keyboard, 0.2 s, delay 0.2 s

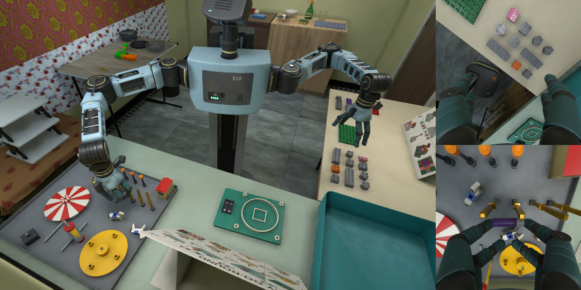R -357 700 471, 0 100 -1, 94 0 -34, 45, tips 19 -30 131, 19 31 131, -19 13 127, -19 -13 127. L 535 598 707, -1 100 0, 29 0 -96, 112, tips 19 66 131, 19 -66 131, -19 -66 131, -19 66 131. Base. Camera 1575, 0 69 73, 100 -1 0

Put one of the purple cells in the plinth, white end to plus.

R> d35 r12 e6 x15
